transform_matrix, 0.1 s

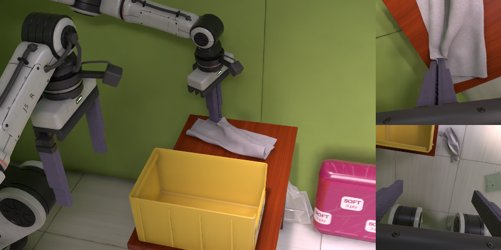R 371 32 553, 0 0 -100, 0 -100 0, 128. L 495 482 373, 2 14 -99, -39 -91 -14, 2. Camera 752 -518 1107, -26 76 -59, 96 28 -6
right matrix: 1.000 0.000 0.001 0.371 0.000 -1.000 0.000 0.032 0.001 0.000 -1.000 0.553; gripper: 0.128
left matrix: 0.922 -0.387 0.018 0.495 -0.386 -0.912 0.139 0.482 -0.037 -0.136 -0.990 0.373; gripper: 0.002

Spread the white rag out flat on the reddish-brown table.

right matrix: 1.000 -0.001 0.001 0.371 -0.001 -1.000 0.000 0.032 0.001 0.000 -1.000 0.553
left matrix: 0.932 -0.362 0.026 0.495 -0.362 -0.925 0.111 0.470 -0.016 -0.113 -0.993 0.371; gripper: 0.001
